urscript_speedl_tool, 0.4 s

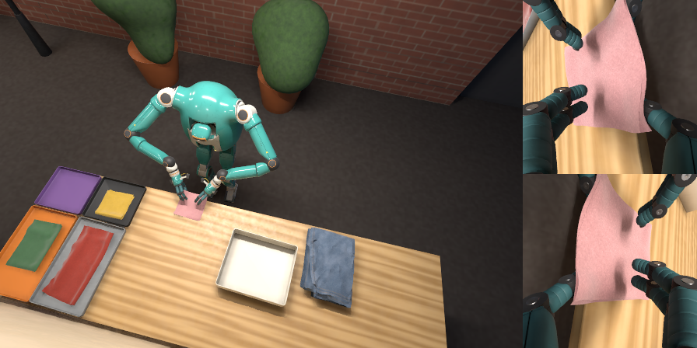R -387 1656 745, 37 69 -62, 0 -67 -74, 54, tips 0 -36 146, 12 35 146, -12 34 146. L -291 1658 720, -61 70 -38, 34 66 67, 55, tips 0 36 145, 12 -35 147, -12 -35 146. Base. Camera 2483, 5 87 48, 100 -5 0

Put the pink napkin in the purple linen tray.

speedl(in_tool([0.003, -0.015, -0.011, 0.00, 0.00, 0.00]), a=5) # right
rq_move(175) # right
set_thumb([0.000, 0.013, -0.001]) # right
set_index([0.000, -0.009, 0.000]) # right
set_middle([0.000, -0.009, 0.000]) # right
speedl(in_tool([0.004, 0.016, -0.013, 0.00, 0.00, 0.00]), a=5) # left
rq_move(175) # left
set_thumb([0.000, -0.008, -0.001]) # left
set_index([0.000, 0.008, -0.001]) # left
set_middle([0.000, 0.007, 0.000]) # left
set_base([0.000, 0.000, 0.000])
